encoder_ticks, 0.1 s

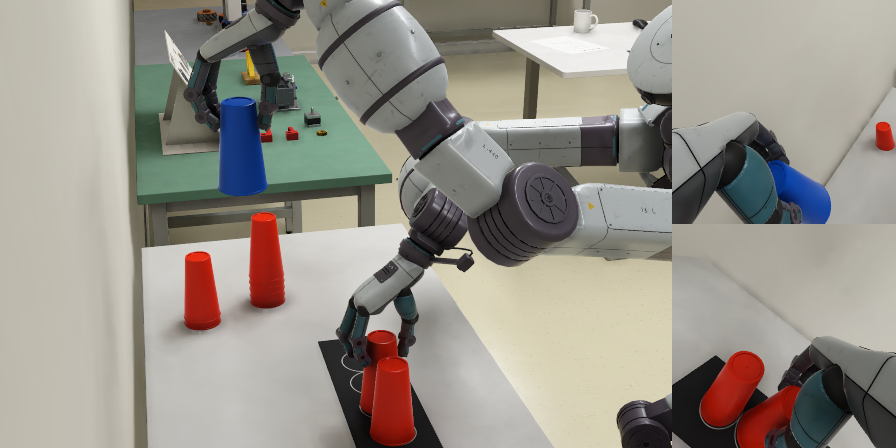R joints 121 13 -87 104 -129 79 -110, 701 225 117, 1 0 -100, 92 40 1, 50, tips 22 18 153, 30 88 154, 6 89 155. L joints 138 33 -48 63 63 -101 13, 909 301 558, 0 0 -100, -99 14 0, 51, tips 21 -20 153, 30 -91 154, 6 -91 154. Torso joints 273. Base. Camera 657 1653 964, 7 -92 -39, -100 -7 -2
3430,2193,1056,3231,575,2947,799,50,22,18,153,30,88,154,6,89,155,3618,2421,1496,2761,2764,900,2198,51,21,-20,153,30,-91,154,6,-91,154,273,0,0,2048

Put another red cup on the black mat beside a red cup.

3425,2192,1051,3230,569,2943,801,36,22,24,153,30,85,154,6,86,154,3618,2421,1496,2761,2764,900,2198,36,21,-26,153,30,-89,154,6,-89,154,273,0,0,2048
